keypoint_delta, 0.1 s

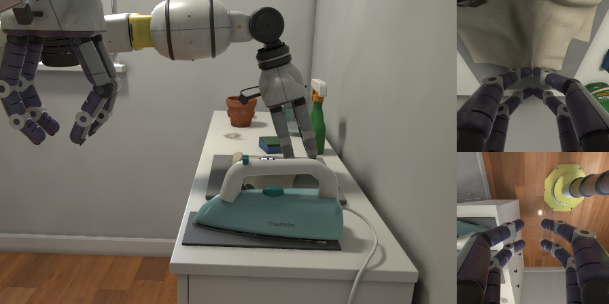R -270 182 729, 0 100 0, -100 0 2, 40, tips 30 -33 234, 29 33 235, -29 33 235, -29 -33 234. L 195 337 1118, 31 95 -1, 3 0 100, 0, tips 29 11 236, 29 -13 236, -29 -9 235, -29 11 235. Camera 1201, 1 29 96, 100 -2 0

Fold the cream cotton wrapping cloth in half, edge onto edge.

R500500500504500500495500500i500500500m500501500r500500500 L506501502515495501515495501t500481491i500525489m500522489r500478490
